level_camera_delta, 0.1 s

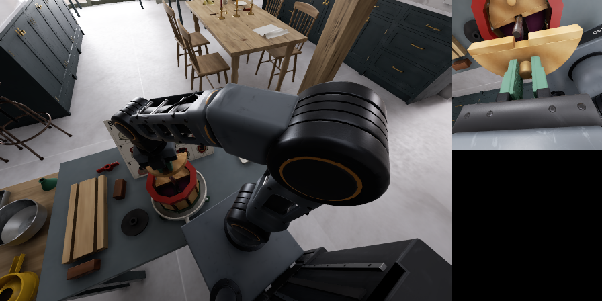R -183 437 253, 0 100 1, 96 0 27, 17. Base. Camera 1522, 0 82 57, 100 0 0

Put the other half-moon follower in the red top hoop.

R503534473499486500483 B500500500
